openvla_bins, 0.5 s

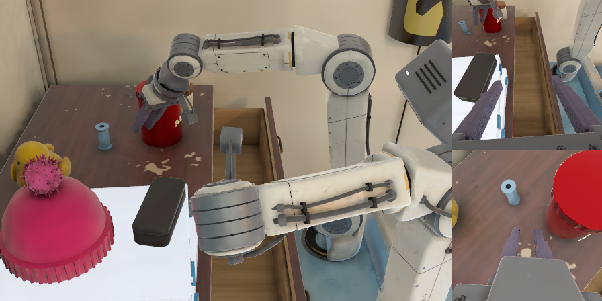R -182 -55 1144, -45 49 75, 76 -23 61, 22. L 13 69 759, 5 1 100, 99 -9 -4, 80. Camera 2120, 0 -83 -56

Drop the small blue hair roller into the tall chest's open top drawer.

90 124 136 157 127 125 70 128 128 128 128 128 128 255
